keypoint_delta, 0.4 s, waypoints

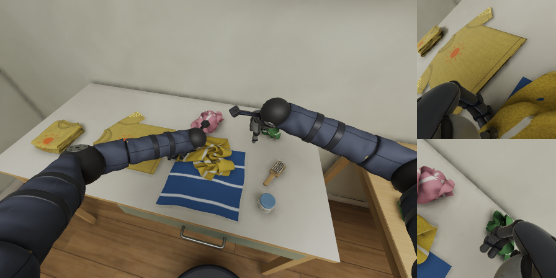R 170 490 455, 0 100 0, 16 0 99, 43, tips 15 18 124, 24 76 125, 6 76 125, -10 40 66, -22 39 60. L -127 635 451, 0 100 0, 88 0 -48, 2, tips 17 -40 122, 23 -58 125, 7 -57 124, -10 -43 56, -22 -42 51. Base. Head 0 49. Camera 653, 0 75 66, 100 0 0

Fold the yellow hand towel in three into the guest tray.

R494502502499499496500499505t500500500i500500500m500500500r500500500l500500500 L487476507495500500505500499t501481492i498511496m499509496r500500501l500500500 B500500500
